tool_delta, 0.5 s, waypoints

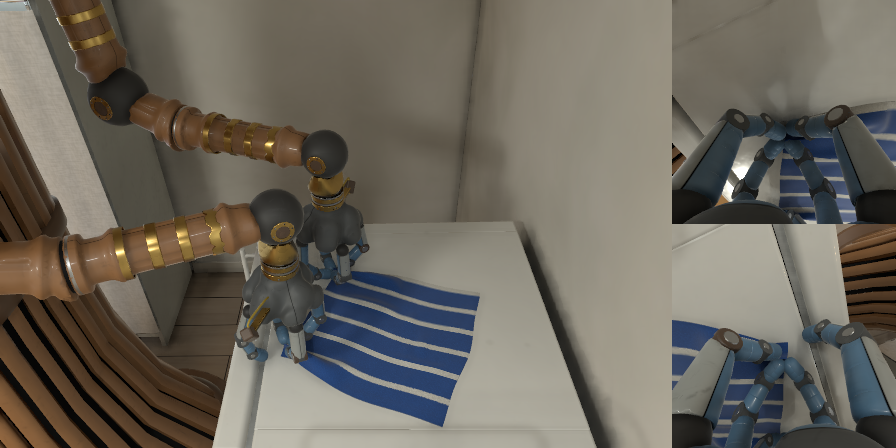R -122 755 609, -4 100 -2, -40 0 92, 8, tips 0 -17 169, 45 1 180, 2 10 166, -10 -1 166. L -42 758 790, 0 100 0, 92 0 40, 9, tips 0 17 170, 11 1 166, 0 -11 166, -11 0 167. Camera 768, -3 62 78, 100 5 0

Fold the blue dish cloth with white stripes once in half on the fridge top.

R481500503500495499492t500504500i455499482m498496500r504501500 L496502500500500500506t500501505i504499506m500496506r497500506
